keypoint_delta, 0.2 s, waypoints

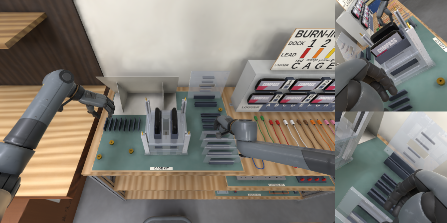R 255 669 406, -1 100 3, -9 -3 100, 18, tips 17 29 123, 25 64 125, 6 64 124, -14 65 121. L -292 564 426, 0 100 -1, -99 0 -17, 33, tips 17 -22 124, 26 -71 124, 6 -71 124, -15 -71 121. Base. Head -1 52. Camera 774, 0 78 62, 100 0 0

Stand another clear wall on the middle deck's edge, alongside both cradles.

R500513500500501501500501501t500500500i500500499m500500500r500500500 L500500500t500500500i500501500m500500500r500500500 B500500500
